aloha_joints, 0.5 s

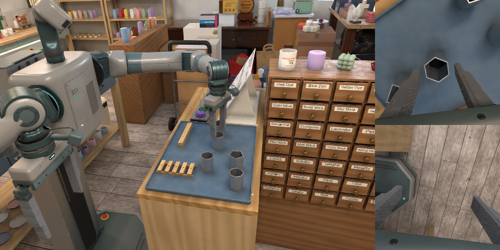R joints 104 94 -71 135 -66 113 -134, 306 -472 238, 0 0 -100, 0 -100 0, 128. L joints 83 31 -77 100 85 -100 41, 612 136 101, 0 0 -100, -45 -89 0, 62. Torso joints 688. Camera 703 -872 715, -18 85 -50, 98 18 -6
[1.450, 0.540, -1.345, 1.742, 1.492, -1.744, 0.716, 0.48, 1.813, 1.638, -1.241, 2.359, -1.155, 1.975, -2.337, 1.00, 0.688]

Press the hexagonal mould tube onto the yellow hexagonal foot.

[1.393, 0.544, -1.368, 1.742, 1.436, -1.700, 0.699, 0.48, 1.813, 1.638, -1.241, 2.359, -1.155, 1.975, -2.337, 1.00, 0.688]
